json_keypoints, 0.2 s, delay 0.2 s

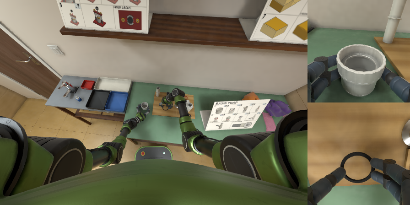R 515 -121 864, -1 -1 -100, -7 -100 1, 38, tips 0 -29 145, 12 26 146, -12 26 146. L 538 79 827, 94 -24 -24, -25 -97 0, 53, tips 0 36 144, 12 -36 146, -12 -32 147. Base. Camera 97 -2 1764, 46 -1 -89, -2 -100 0
{"right": {"points": [515.6, -119.7, 984.3, 516.9, -92.4, 863.9, 512.7, -150.6, 864.8], "thumb": [0.0, -29.1, 144.5], "index": [11.5, 26.3, 146.5], "middle": [-11.5, 26.5, 146.5]}, "left": {"points": [424.8, 108.5, 855.6, 528.3, 43.7, 827.0, 546.8, 114.6, 827.2], "thumb": [0.0, 36.3, 144.5], "index": [11.5, -36.1, 146.4], "middle": [-11.5, -32.1, 146.5]}, "base": [0.0, 0.0, 0.000]}

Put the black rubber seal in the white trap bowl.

{"right": {"points": [534.5, 9.5, 1003.7, 530.6, 29.0, 883.4, 537.5, -13.9, 884.0], "thumb": [0.0, -14.4, 140.6], "index": [11.5, 15.1, 143.5], "middle": [-11.5, 15.3, 143.5]}, "left": {"points": [425.3, 109.2, 855.4, 530.6, 51.4, 826.8, 545.5, 108.2, 826.9], "thumb": [0.0, 11.8, 138.2], "index": [11.5, -14.4, 142.3], "middle": [-11.5, -11.3, 141.5]}, "base": [0.0, 0.1, 0.000]}
